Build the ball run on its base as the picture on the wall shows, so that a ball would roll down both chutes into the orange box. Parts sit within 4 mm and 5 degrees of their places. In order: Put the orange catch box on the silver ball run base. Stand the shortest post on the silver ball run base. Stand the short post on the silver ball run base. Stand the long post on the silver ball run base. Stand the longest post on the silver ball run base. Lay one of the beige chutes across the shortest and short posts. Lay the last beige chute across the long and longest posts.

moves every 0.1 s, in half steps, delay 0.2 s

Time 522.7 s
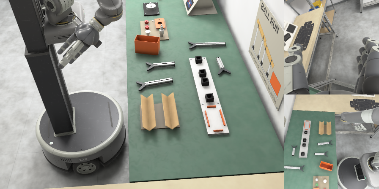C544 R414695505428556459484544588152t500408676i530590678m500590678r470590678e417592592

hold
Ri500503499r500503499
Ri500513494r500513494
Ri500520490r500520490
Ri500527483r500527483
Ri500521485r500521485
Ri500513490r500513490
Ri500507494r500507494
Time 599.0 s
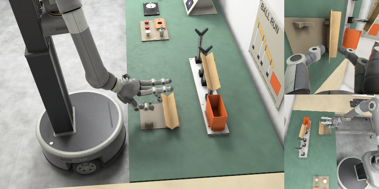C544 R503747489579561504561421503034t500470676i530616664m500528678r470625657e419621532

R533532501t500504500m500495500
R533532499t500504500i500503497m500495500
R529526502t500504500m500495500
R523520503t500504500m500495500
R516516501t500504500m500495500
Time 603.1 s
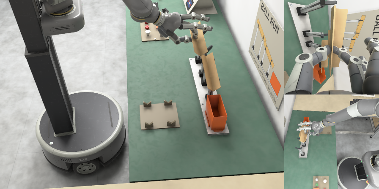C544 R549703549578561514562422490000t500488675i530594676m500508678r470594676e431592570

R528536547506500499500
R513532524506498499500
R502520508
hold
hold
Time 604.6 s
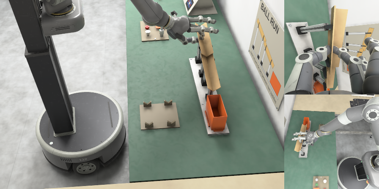C544 R559718565579559517562423485000t500488675i530594676m500508678r470594676e443601568

hold
Rt500511495m500482492
Rt500499500m500499500
R500500500t500498500m500501500
Rt500498500m500502500
R500500500t500497499m500503499
Rt500492500i500509496m500509499r500509496
Rt500488500i500519490m500513499r500517491
Rt500492500i500518490m500510500r500517490
Rt500496500i500516489r500516489
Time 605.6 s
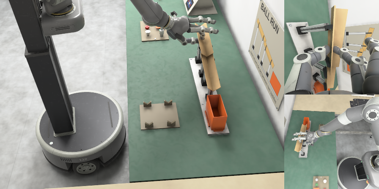C544 R558718565579559517562423485006t500483675i530596675m500513678r470596676e443601568

Ri500513490r500514490
R498496500t500495500m500505500r500510492
R485484497t500486500i500506495m500513500r500506495
R468470492t500479500m500520500
R442456488t500481500m500518500r500502498
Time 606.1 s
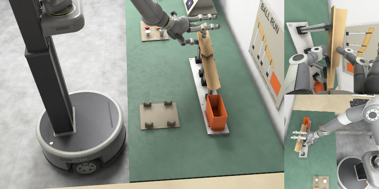C544 R558717565579559517562423485026t500475676i530622659m500524678r470621660e442601568

R422454488500500500500m500511500
R406468491
R397486495
R397494495
R401496496
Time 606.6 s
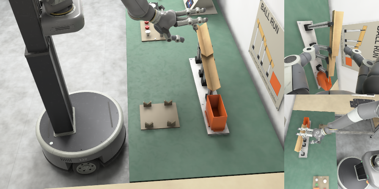C544 R541708562579559516561422485068t500453676i530624657m500545678r470624657e429590573

R424500498
R449502500
R475502499
hold
hold
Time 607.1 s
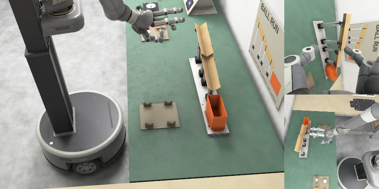C544 R518707561579559516561422485069t500453676i530624657m500545678r470624657e417583578

hold
hold
hold
hold
hold
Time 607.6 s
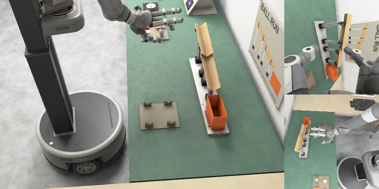C544 R517707561579559517561423485069t500452676i530624657m500545678r470624657e416583578

hold
hold
hold
hold
hold
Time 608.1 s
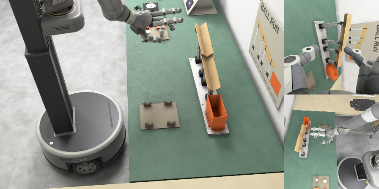C544 R517707561579559517562423485069t500452676i530624657m500545678r470624657e416583578

done
